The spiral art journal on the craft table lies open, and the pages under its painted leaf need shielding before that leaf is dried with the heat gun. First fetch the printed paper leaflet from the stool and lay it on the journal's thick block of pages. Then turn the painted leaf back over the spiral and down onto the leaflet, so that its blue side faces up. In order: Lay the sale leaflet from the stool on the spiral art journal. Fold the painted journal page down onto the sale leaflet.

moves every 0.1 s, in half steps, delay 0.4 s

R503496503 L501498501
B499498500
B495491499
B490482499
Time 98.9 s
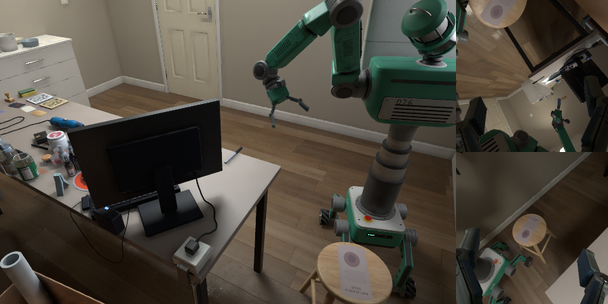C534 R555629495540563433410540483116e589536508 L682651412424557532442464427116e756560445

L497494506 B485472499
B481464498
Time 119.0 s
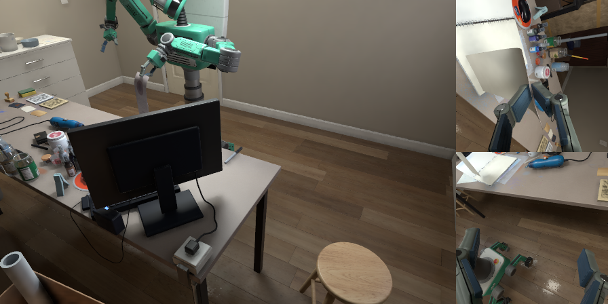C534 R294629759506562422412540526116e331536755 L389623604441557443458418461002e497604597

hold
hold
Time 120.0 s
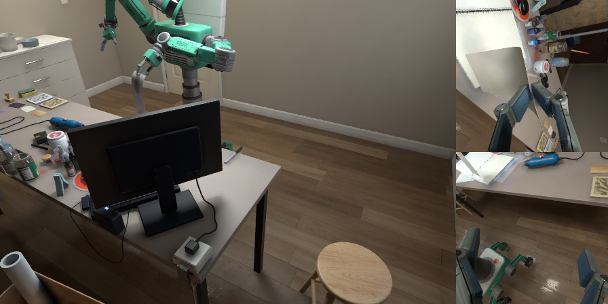C534 R291629764505563422412540527116e328536760 L385623609440557444458418461002e492603600

hold
L489500479
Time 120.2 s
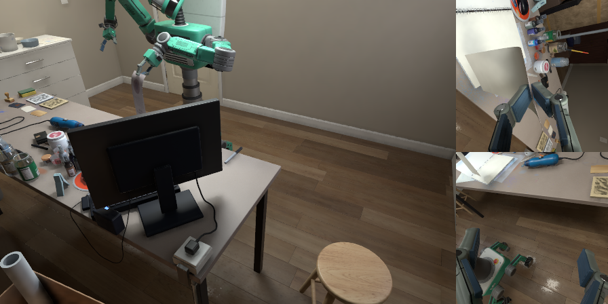C534 R291629764505563422412540527116e328536760 L385623609440557444458418461002e492603600

L473504455
L457508434500498500500
L447510421e471518496
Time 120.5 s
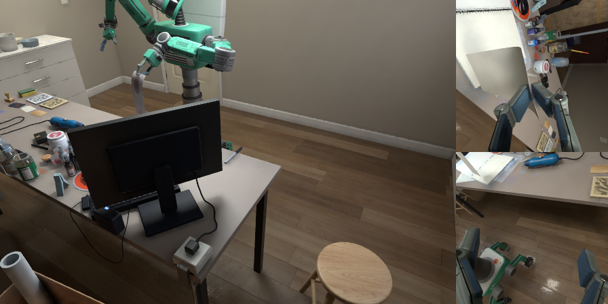C534 R291629764505563422412540527116e328536760 L385623609440557444458418461002e492603600

L443510411499498501500
L441512410499498501500
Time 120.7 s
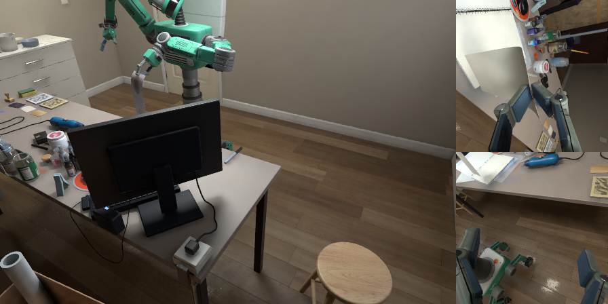C534 R291629764505562422412540527116e328536760 L384624607440557444458418461002e492604600

L441510410499498501500
L441510410499496501500e449516500
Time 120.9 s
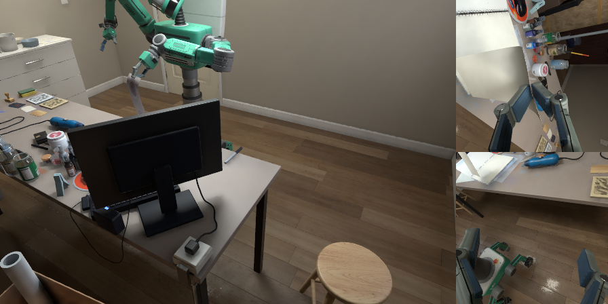C534 R291629764505563422412540527116e328536760 L379625600441558444458418461002e490604600

L441510410
L441510410499498501500
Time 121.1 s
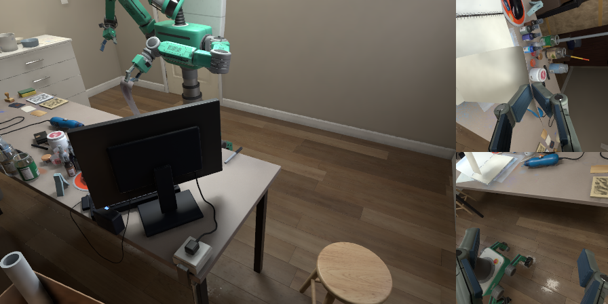C534 R291629764505563422412540527116e328536760 L373626591441558443458419460002e486606599

L442510408499498501500
L443512411499496501500
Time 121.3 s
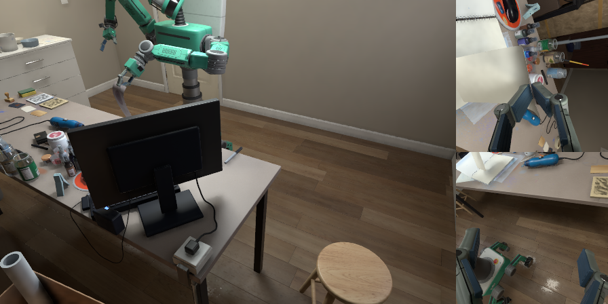C534 R291629764505563422412540527116e328536760 L366628581442558443458419460002e481606599

L449518416e427518515
L459526431499498501500
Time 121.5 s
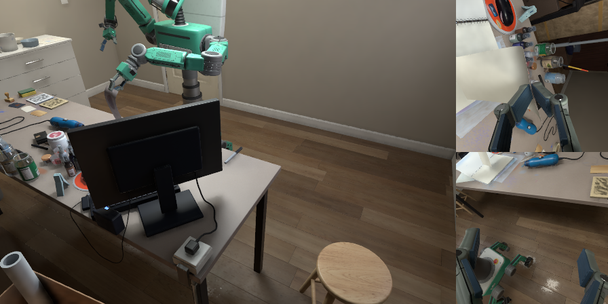C534 R291629764505563422412540527116e328536760 L360629571443558442459419459002e475608600

L493536472
L525542514
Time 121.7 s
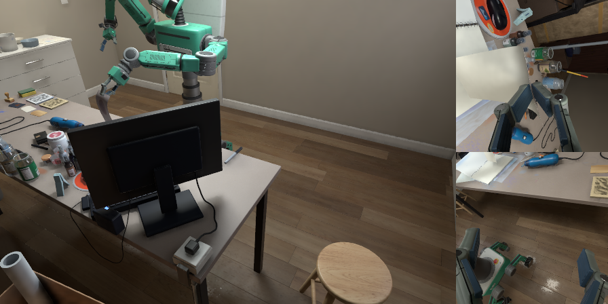C534 R291629764505563422412540527116e328536760 L353631561443558442459419459002e468608600

L542544537
L543544541
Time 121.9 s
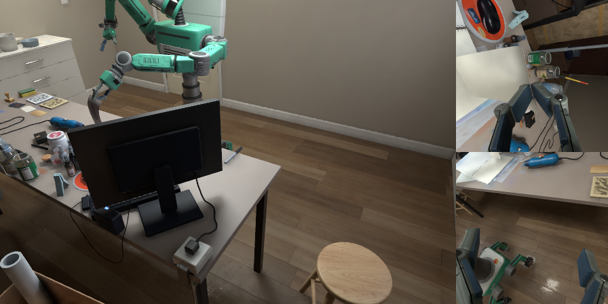C534 R291629764505563422412540527116e328536760 L347633552444558441459419458002e461609602

L542546543
L542546543e545530495
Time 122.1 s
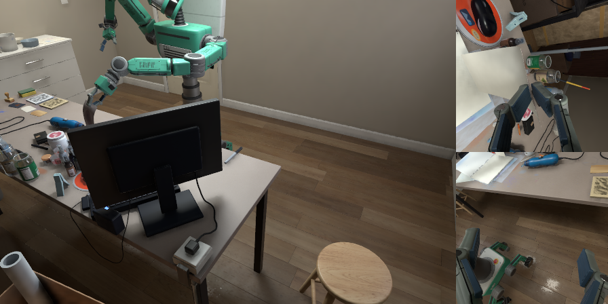C534 R291629764505563422412540527116e328536760 L345637548444558441460419458002e458611603

L545548546e544536496
L547550547e542532498
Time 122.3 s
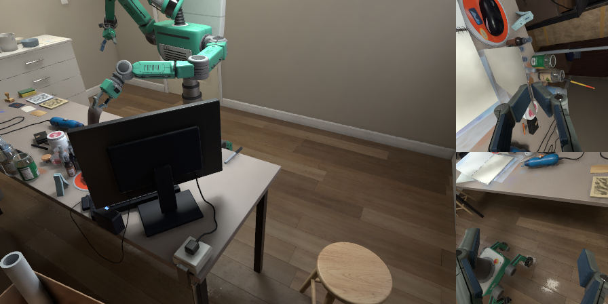C534 R291629764505562422412540527116e328536760 L349642552444557440460418459002e463614601

L550554550
L548552548
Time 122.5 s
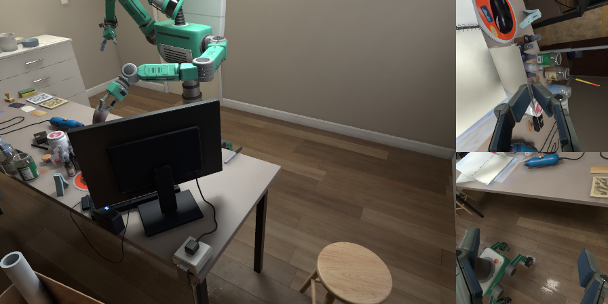C534 R291629764505563422412540527116e328536760 L353647556443557440460418459002e468616600

L547554547
L542554543
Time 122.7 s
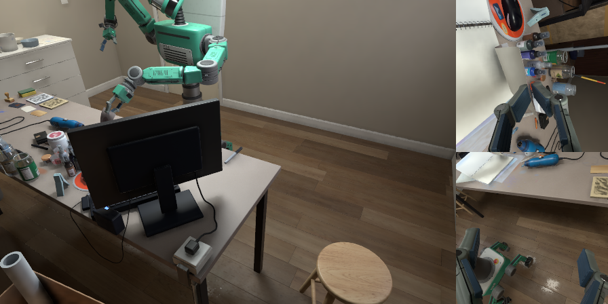C534 R291629764505562422412540527116e327535760 L358652561443557440460418459002e473619600

L540556539
L536554535
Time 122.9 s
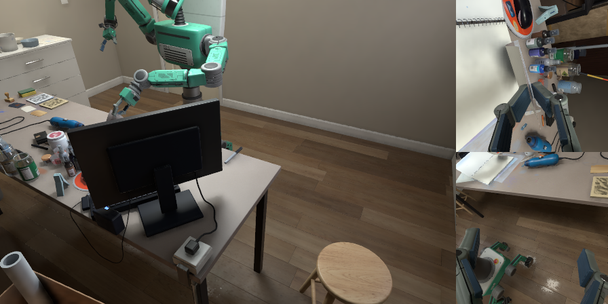C534 R291629764505562422412540527116e327536760 L363658566443557440461418459002e478622600

L530552529e519532506
L527552527e515536508
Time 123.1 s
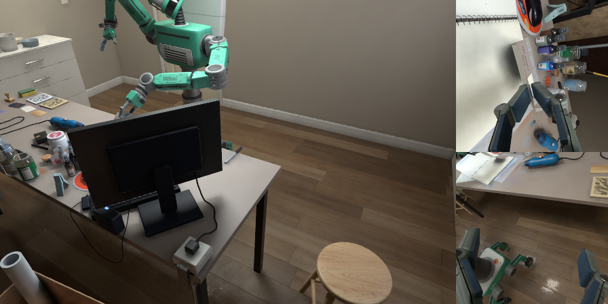C534 R291629764505562422412540527116e327536760 L368664572443557440460418459002e483625600

L524552524
L523548523
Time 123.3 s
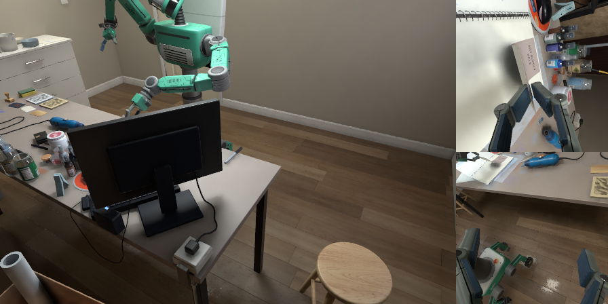C534 R291629764505562422412540527116e327536760 L372670576444557440460418459002e486628600

L520544520
L517538517
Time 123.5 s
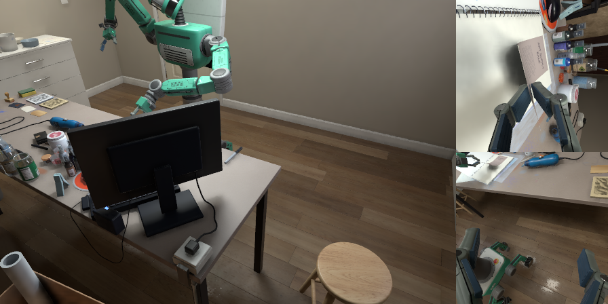C534 R291629764505563422412540527116e328536760 L375676579444557440460418459002e489631601

L511522512
hold
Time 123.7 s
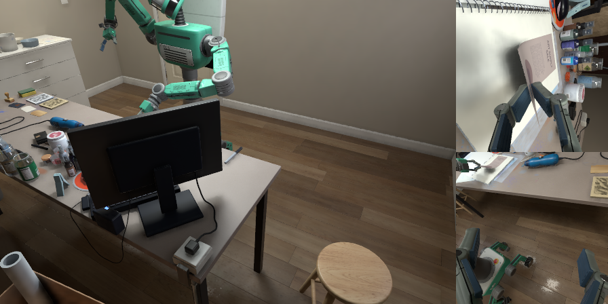C534 R291629764505563422412540527116e328536760 L377682582444557440460418459002e490634602

hold
hold
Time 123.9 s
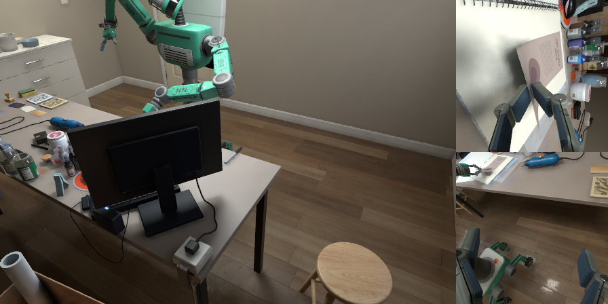C534 R291629764505563422412540527116e328536760 L379687584444557440460418459002e492637602

L503494500500500500515
L503490500500500500514
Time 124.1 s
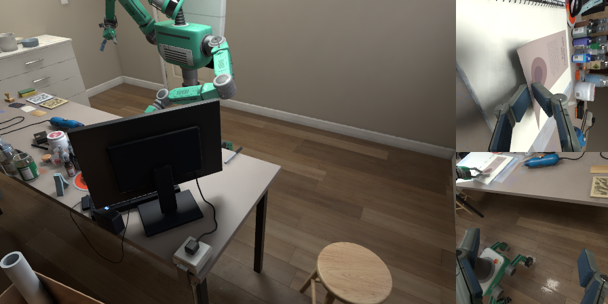C534 R291629764505563422412540527116e328536760 L381690585444557440460418459002e492638603

hold
hold
hold
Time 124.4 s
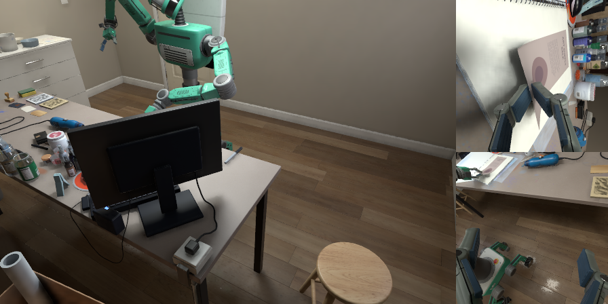C534 R291629764505563422412540527116e328536760 L381690585444557440460418459002e492638603

L500496500
hold
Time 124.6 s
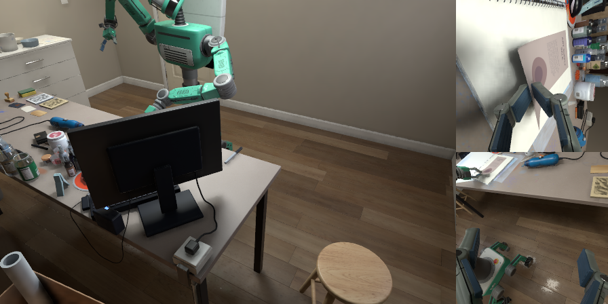C534 R291629764505563422412540527116e328536760 L381689585444557440460418459002e492638603

hold
hold
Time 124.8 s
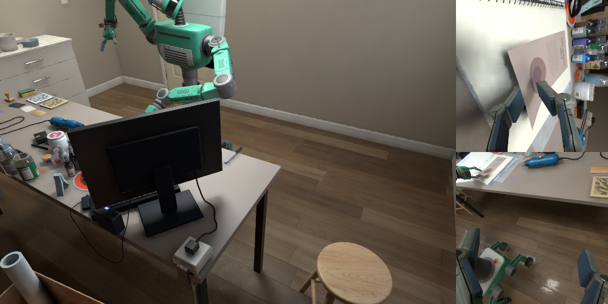C534 R291629764505563422412540527116e328536760 L381689585444557440460418459017e492638603

L517496517
L532494534
L545492543e534506507
L547490547499500501504
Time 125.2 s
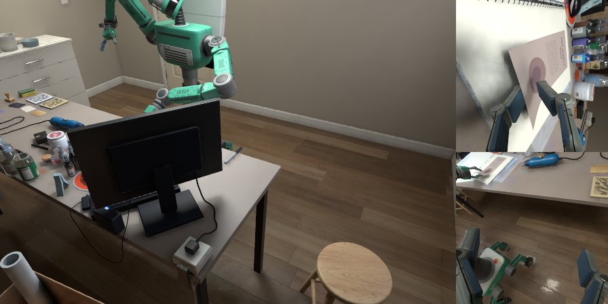C534 R291629764505563422412540527116e328536760 L381689585444557440460418459017e492638603

L553486552
L557478553500500500505
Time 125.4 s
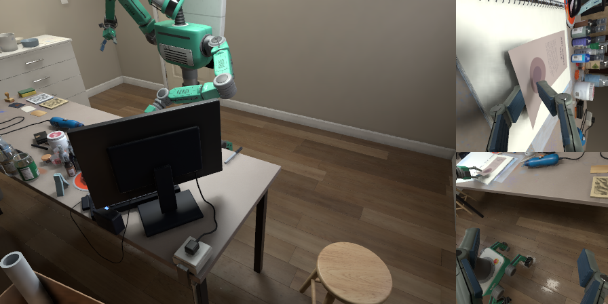C534 R291629764505563422412540527116e328536760 L382689586444557441460418459017e493638603

L567476539499500501500
L579476514495500503503
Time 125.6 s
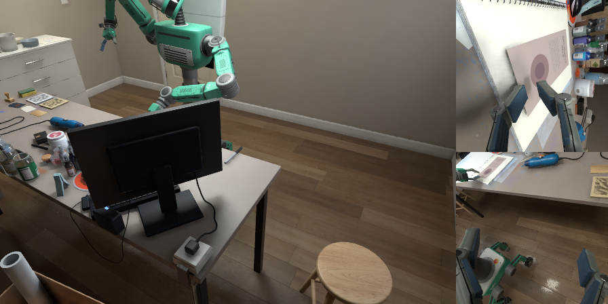C534 R291629764505563422412540527116e328536760 L386688591444557440460418459017e497638603

L584486478490502505500e592480529
L581494446489502506500e597476536
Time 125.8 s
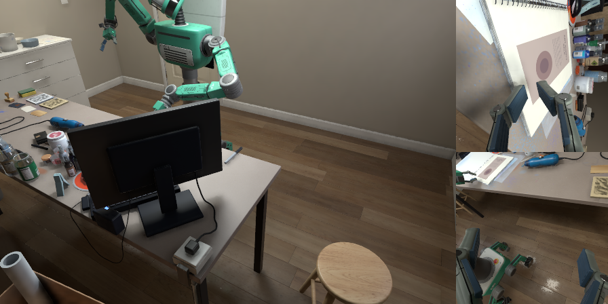C534 R291629764505563422412540527116e328536760 L391687596443557440461418459017e501638604

R503496500 L580500429488502505500e591470539
L578500425486502506505e584468541
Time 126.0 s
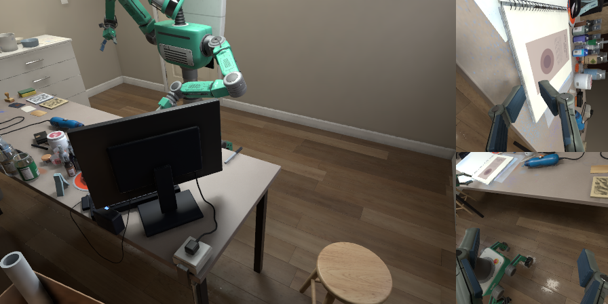C534 R291629764505562422412540527116e328536760 L398685601443556440461417460022e507636605

L578498428486502506500e577470542
L579498426486502506500
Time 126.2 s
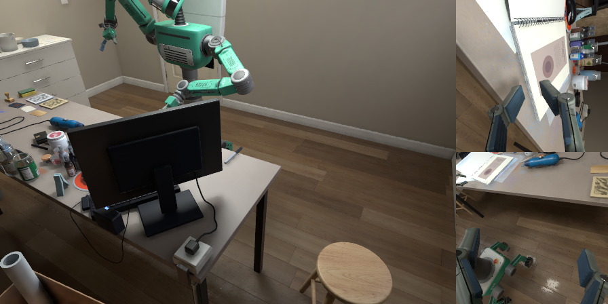C534 R291629764505562422412540527116e328536760 L407683600442553438462415463025e517634608

L578498428486502506500
L575498428486502506500
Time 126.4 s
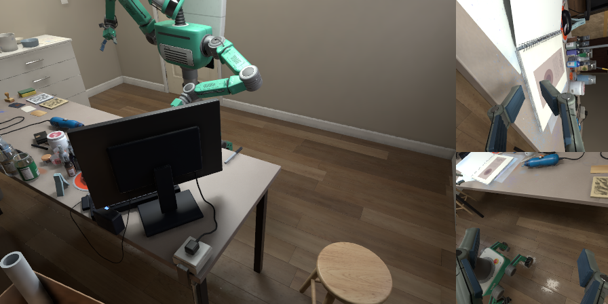C534 R291629764505563422412540527116e328536760 L415683592440549437463413467025e527631612

L575500428486502506500
L577500429486502506505
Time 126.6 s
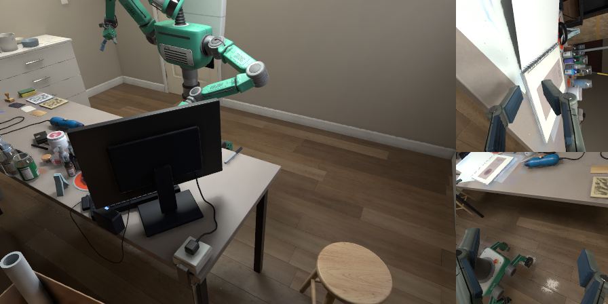C534 R291629764505563422412540527116e328536760 L424683584439545435465411472030e535628617

L575498431486502506500
L571496432488502505500
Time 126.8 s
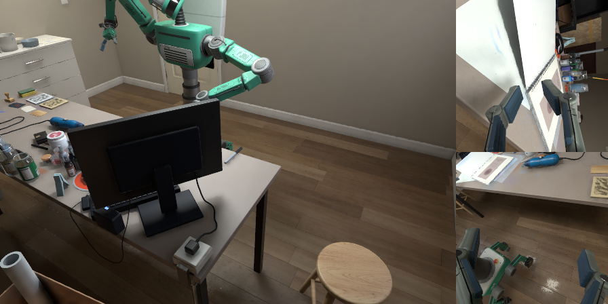C534 R291629764505563422412540527116e328536760 L432683576437540433467408476030e542624621

L556498446490502505500
L542498462493502505500
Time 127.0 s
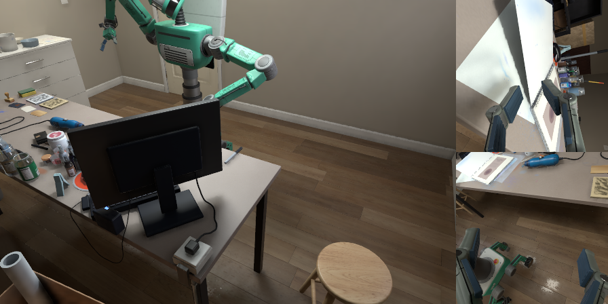C534 R291629764505563422412540527116e328536760 L440684568436535432469407481030e546622624

L522496482496500502497
hold
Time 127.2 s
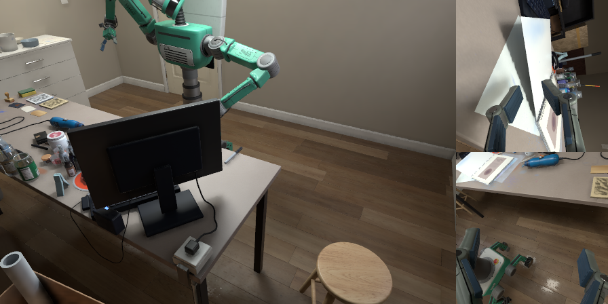C534 R292628764505563422412540527116e328536760 L448684560434530431471405486030e548620627

hold
L500496503
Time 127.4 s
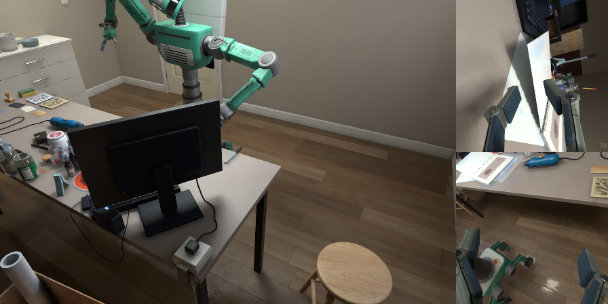C534 R292628764505563422412540527116e328536760 L455684554433526430473404490035e549620628

hold
hold
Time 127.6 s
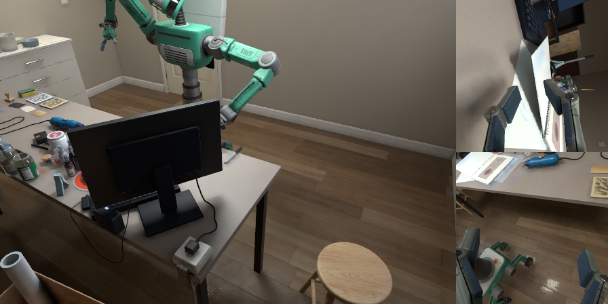C534 R292628764505563422412540527116e328536760 L458684551433525430474404492035e549619628

hold
L499494501
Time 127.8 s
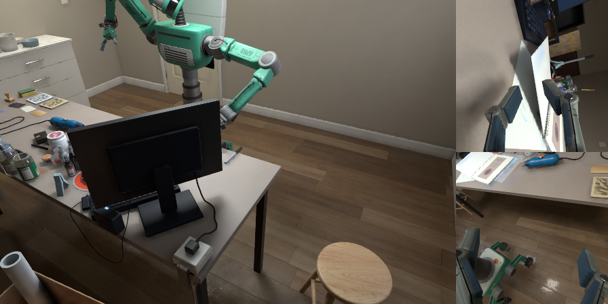C534 R292628764505563422412540527116e328536760 L458684551433525430473404492032e549619628

L496494502
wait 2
L500494503
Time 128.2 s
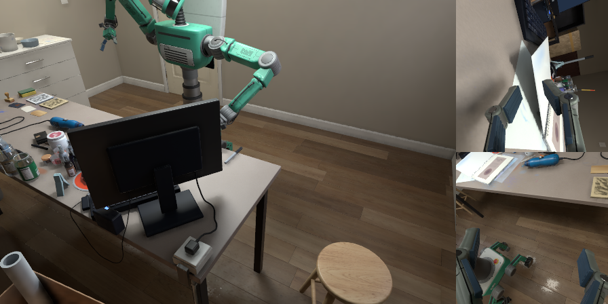C534 R292628764505563422412540527116e328536760 L458684551433525430473404492032e549619628

hold
L497496500
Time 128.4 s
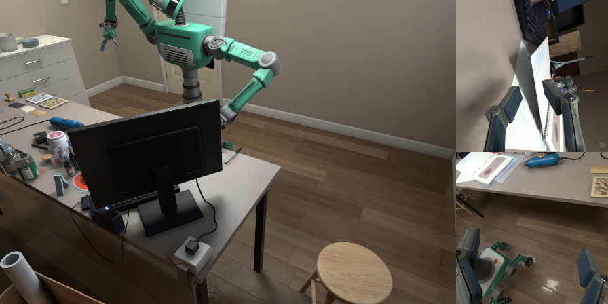C534 R292628764505563422412540527116e328536760 L457684551433525430473404492032e549619628

L487500488499500501500
L474504475
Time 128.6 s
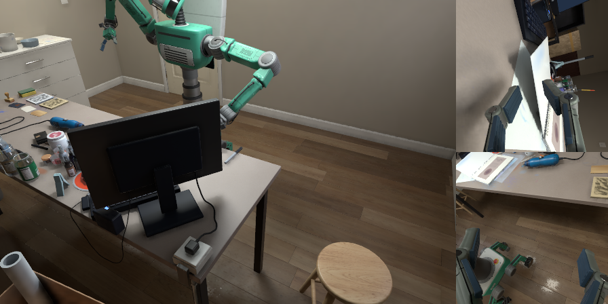C534 R292628764505563422412540527116e328536760 L457684551433525430473404492032e549620628

L467506465
L464504462
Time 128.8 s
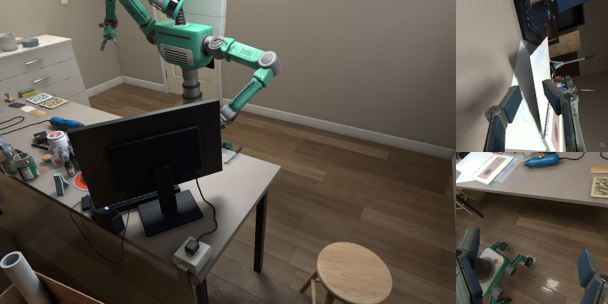C534 R292628764505563422412540527116e328536760 L457684551433525430474404492032e549619628

L466500467500498500500
L469498469500498500481
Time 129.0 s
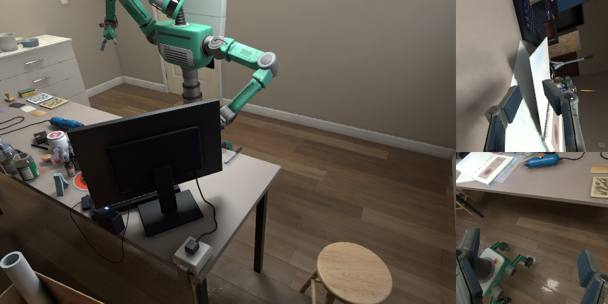C534 R292628764505563422412540527116e328536760 L455684549433524430474404492032e548620627

L473498473e475520483
L476496479
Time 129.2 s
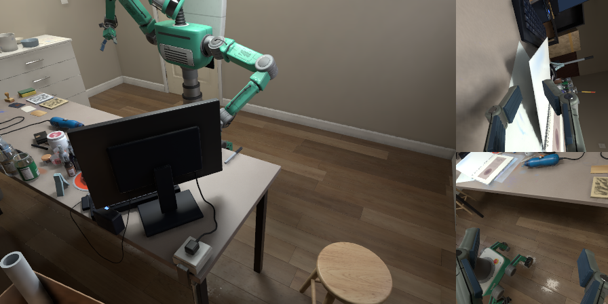C534 R292628764505563422412540527116e328536760 L452685545433524430474404492032e545622624

L487498488
hold
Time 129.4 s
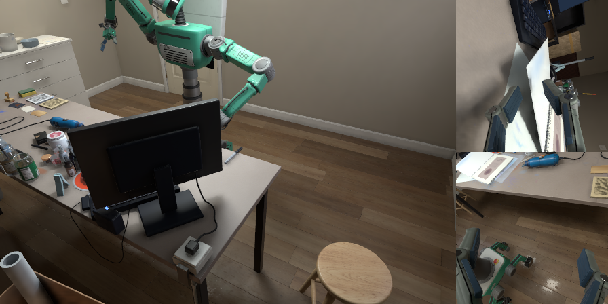C534 R292628764505563422412540527116e328536760 L448686541433524430474404492032e542624621

hold
hold
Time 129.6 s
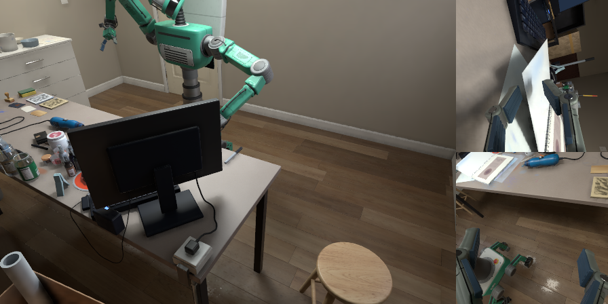C534 R292629764505563422412540527116e328536760 L445686538433524430474404492031e539626619

hold
hold
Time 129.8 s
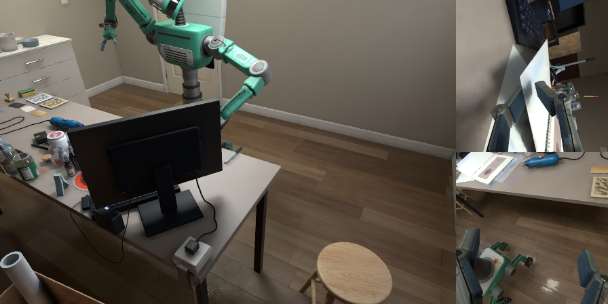C534 R292628764505563422412540527116e328536760 L444686537433524429474404492013e537627618

L497480506494504495500
L493466507488506487500
L491452510482508478500
L487444515477508474500
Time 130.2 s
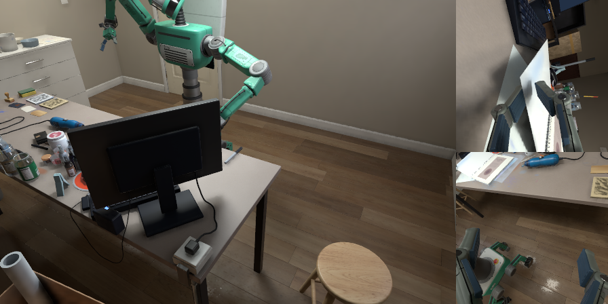C534 R292628764505563422412540527116e328536760 L444686537433524429474404492013e537627618

L484440518474508475500
L481442521473510473500
